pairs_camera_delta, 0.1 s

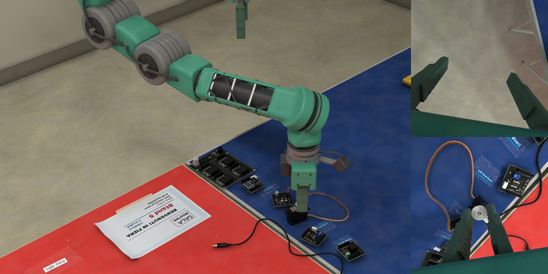R 204 147 1459, 5 82 57, -7 57 -82, 24. L 100 -307 1868, 6 82 57, -10 57 -81, 104. Base. Camera 1748, -6 -82 -57

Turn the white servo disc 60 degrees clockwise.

R: position x=+0 y=+2 z=+1 rotation rx=-0.1 ry=+0.0 rz=+0.0 grip=-10
